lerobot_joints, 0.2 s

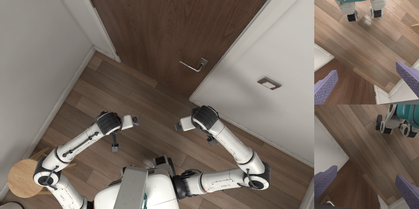R joints 0 133 37 98 -38 110 -147, 304 -318 543, 0 0 -100, 0 100 0, 128. L joints 133 5 -89 72 131 -106 73, 372 -18 515, 0 0 -100, 0 100 0, 128. Torso joints 380. Camera 285 -158 1516, 14 -4 -99, -27 -96 0
{"right_j1.pos": 0.1, "right_j2.pos": 133.0, "right_j3.pos": 37.1, "right_j4.pos": 98.3, "right_j5.pos": -38.1, "right_j6.pos": 109.8, "right_j7.pos": -146.9, "right_grip.pos": 100, "left_j1.pos": 133.1, "left_j2.pos": 5.5, "left_j3.pos": -89.0, "left_j4.pos": 72.4, "left_j5.pos": 130.6, "left_j6.pos": -106.2, "left_j7.pos": 73.4, "left_grip.pos": 100, "t1.pos": 380.0}

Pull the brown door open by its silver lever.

{"right_j1.pos": 0.1, "right_j2.pos": 133.0, "right_j3.pos": 37.1, "right_j4.pos": 98.3, "right_j5.pos": -38.1, "right_j6.pos": 109.8, "right_j7.pos": -146.9, "right_grip.pos": 69, "left_j1.pos": 133.1, "left_j2.pos": 5.5, "left_j3.pos": -89.0, "left_j4.pos": 72.4, "left_j5.pos": 130.6, "left_j6.pos": -106.2, "left_j7.pos": 73.4, "left_grip.pos": 69, "t1.pos": 380.0}
